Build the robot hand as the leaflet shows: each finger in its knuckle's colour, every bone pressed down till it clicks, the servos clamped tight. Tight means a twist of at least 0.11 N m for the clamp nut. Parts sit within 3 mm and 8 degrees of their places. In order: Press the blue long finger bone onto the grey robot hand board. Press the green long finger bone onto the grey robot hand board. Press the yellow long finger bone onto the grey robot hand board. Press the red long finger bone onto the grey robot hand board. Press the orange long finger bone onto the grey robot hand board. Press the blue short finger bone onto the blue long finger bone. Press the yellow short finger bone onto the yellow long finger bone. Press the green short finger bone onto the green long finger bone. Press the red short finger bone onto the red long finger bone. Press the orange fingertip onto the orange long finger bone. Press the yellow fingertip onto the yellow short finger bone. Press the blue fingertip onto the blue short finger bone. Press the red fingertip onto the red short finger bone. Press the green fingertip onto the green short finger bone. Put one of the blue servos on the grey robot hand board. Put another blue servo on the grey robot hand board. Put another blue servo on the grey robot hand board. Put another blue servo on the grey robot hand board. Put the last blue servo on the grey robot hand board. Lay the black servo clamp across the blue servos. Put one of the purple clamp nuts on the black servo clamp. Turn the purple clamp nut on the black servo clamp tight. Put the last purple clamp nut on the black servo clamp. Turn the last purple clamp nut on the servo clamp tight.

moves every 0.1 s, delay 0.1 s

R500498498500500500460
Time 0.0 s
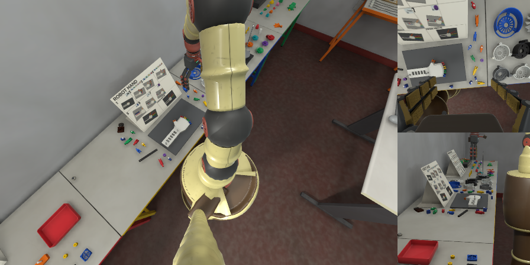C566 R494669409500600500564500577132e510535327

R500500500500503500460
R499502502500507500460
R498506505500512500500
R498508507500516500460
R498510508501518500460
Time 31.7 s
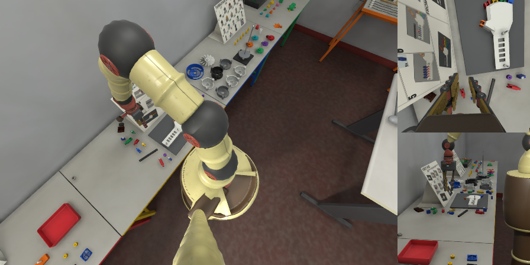C566 R415707358500600501574500433027e465553321

R486507493
R476512489500499500500
R470515488
R467516486500498501505
R468516485
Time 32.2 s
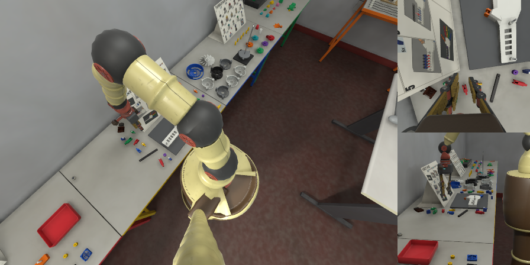C566 R406711354501600501575500434028e458558320

R469516485499499501496
R470517485499499501500
R470519485
R473520486500499501507
R480516489
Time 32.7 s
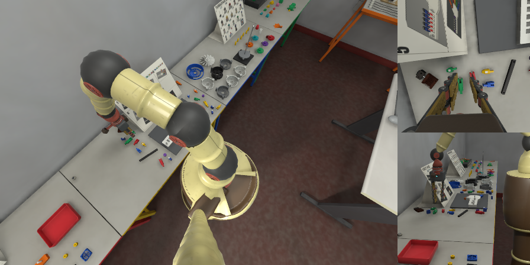C566 R390721347501600500576499435032e446568318

R489510493
R496503496
R500500499
hold
hold
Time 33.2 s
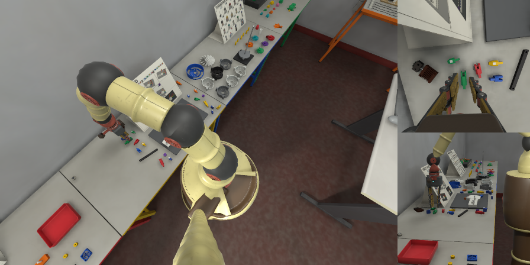C566 R384726343501600500577499436029e441573317

hold
R502499500500500500494
R503501501
R503503502500499500500
R503504502500499500504
R503504502
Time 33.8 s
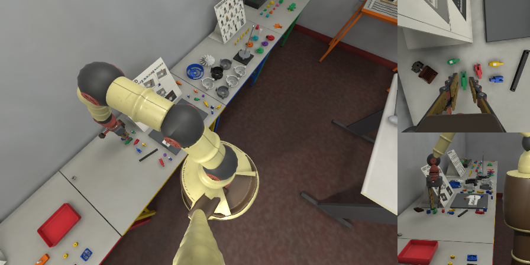C566 R384727344501600500577499436028e441574317

R503504501
R502504500
R501503499
R501503499
R501503499
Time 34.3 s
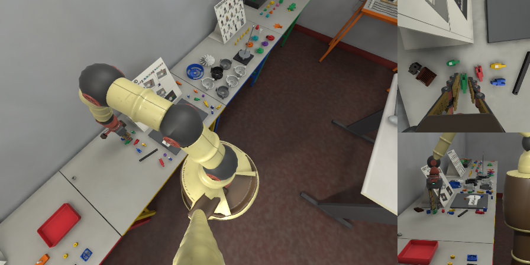C566 R384730344501600500577499436023e440576318

R502504500
R501504500500499501500
R501504501
R501503500
R502503500
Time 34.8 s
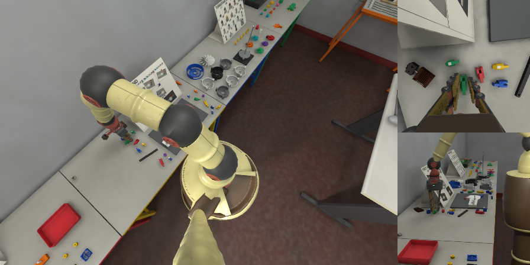C566 R384733344500600500578500437023e439578318

R502501500
hold
hold
hold
R501498500500500500478
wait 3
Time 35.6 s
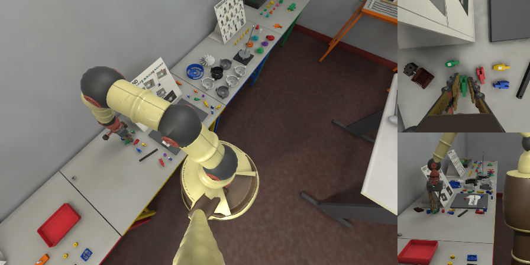C566 R385734344500600500578500437023e439578318

hold
hold
hold
hold
hold
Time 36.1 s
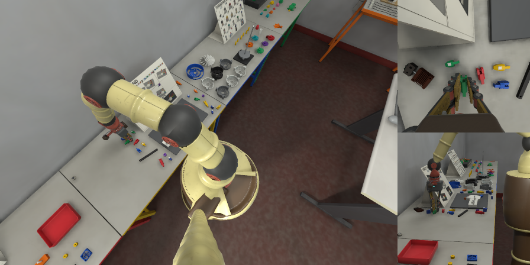C566 R385734344500600500578500437017e439578318

hold
R501489499
R502478500
R508467503
R517465507
R528471511500501500500
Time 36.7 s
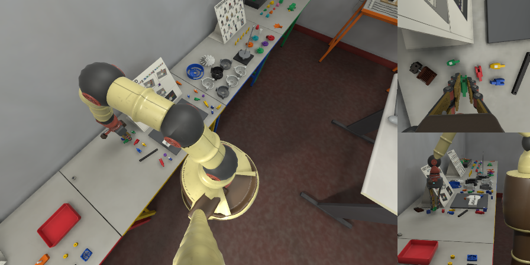C566 R386727344500600500578500437017e442573317

R537481514
R543489517
R543490518
R544490518500501499500
R545490518
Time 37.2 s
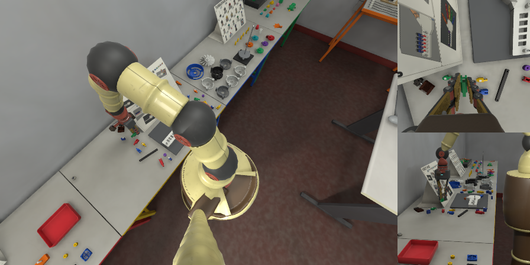C566 R403718351499600500577500436017e454562320

R544492517
R544495516
R543498517
R544499518
R544499518
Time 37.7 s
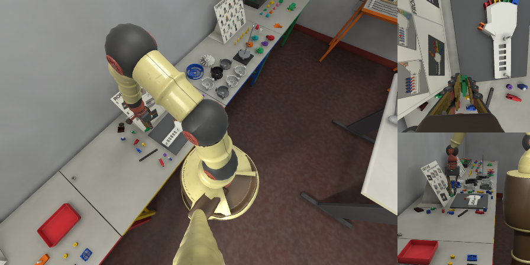C566 R424715360500600500577500436017e466556325

R544499518501501500500
R545500517
R544500517
R544500516
R543499516500501499500
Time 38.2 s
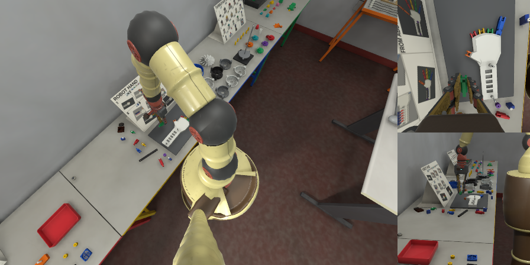C566 R446716368499600500576501435017e477554331

R544499516
R544500516
R543501516
R542503516
R541506518
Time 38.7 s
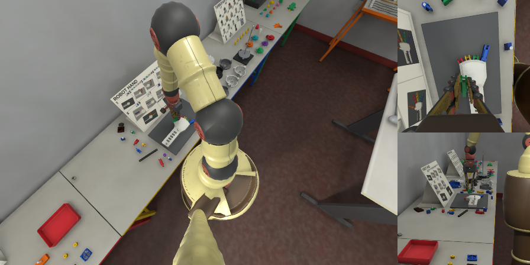C566 R467717376499600500575500434017e489553337

R540510518
R539514518500501499500
R536517515
R524517510
R510515503
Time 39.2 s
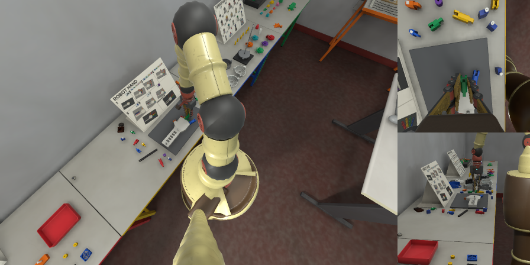C566 R486723385499600499575500434017e499558346

R501508500
hold
hold
hold
R500499499
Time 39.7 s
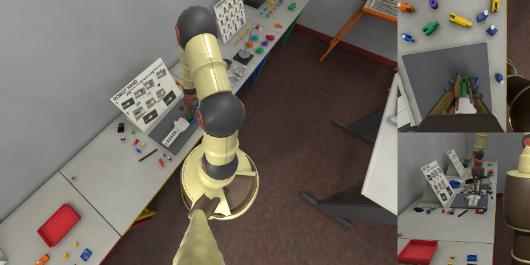C566 R489727386500600500575500434017e500561349

hold
hold
hold
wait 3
R499498498
hold
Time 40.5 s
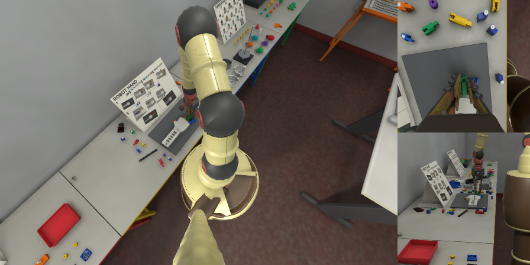C566 R489727386500600499575500434017e500561349

hold
hold
R500500499
hold
R499501500
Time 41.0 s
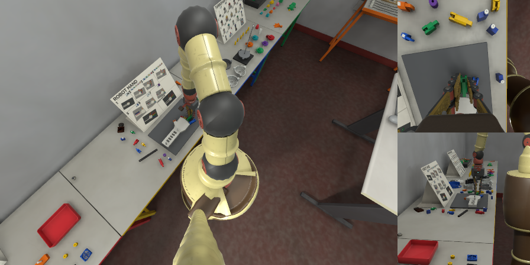C566 R488728386500600499575500434017e499561349

R499500500
R499500499
R500500499
hold
hold
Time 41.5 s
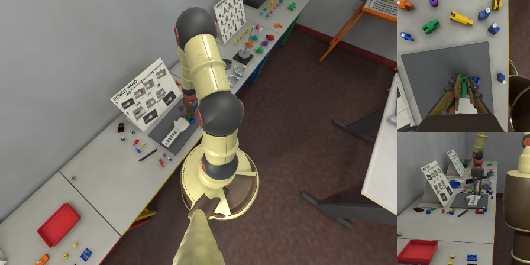C566 R488728386500600499575500434017e499562350

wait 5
R501499499
R501499500
R501499500
R501499500
R500500499
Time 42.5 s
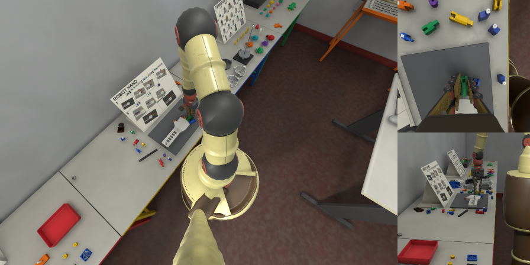C566 R488729387500600499575500434017e499562350

hold
R499501499
R500501499
R500501499
R501501499
